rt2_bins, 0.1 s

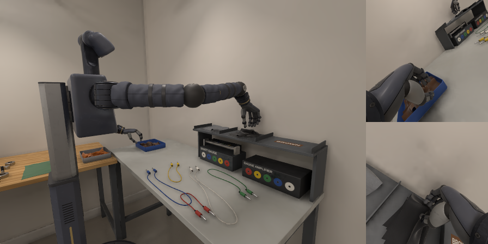R 742 -406 263, 0 0 -100, 100 -4 0, 29, tips 15 25 124, 21 69 125, 4 69 126, -13 69 122, -28 71 109. L 386 328 87, 42 -28 -86, -79 36 -50, 25, tips 15 -27 124, 21 -67 125, 4 -67 126, -13 -67 121, -28 -70 109. Base. Camera -103 -955 432, 58 80 -15, 81 -59 -2

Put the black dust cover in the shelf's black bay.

0 125 128 133 128 128 128 178 128 128 128 128 128 128 128 128 128 128 128 128 128 128 128 128 128 128 128 128 128 189 128 128 128 128 128 128 128 128 128 128 128 128 128 128 128 128 128 128
